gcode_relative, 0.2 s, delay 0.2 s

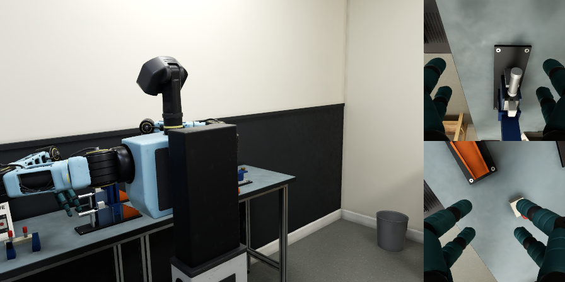R 516 -115 190, 11 10 -99, 89 -44 5, 47, tips 19 -32 131, 19 31 131, -19 32 131, -19 -31 131. L 478 231 131, 0 -26 -97, 100 0 0, 105, tips 19 60 131, 19 -60 131, -19 -60 131, -19 60 131. Base. Camera -825 547 579, 77 -62 -17, -63 -78 -4

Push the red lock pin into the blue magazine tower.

T1 G91 G1 X15.3 Y-13.3 Z-10.8 A-2.9 B2.2 C5.3 S40.8
T1 M100 (thumb) 0.0 -1.9 1.1
T1 M100 (index) 0.0 3.5 0.6
T1 M100 (middle) 0.0 3.5 0.7
T1 M100 (ring) 0.0 -3.5 0.6
T2 G91 G1 X0.0 Y0.0 Z0.0 A0.0 B0.0 C0.0 S104.0
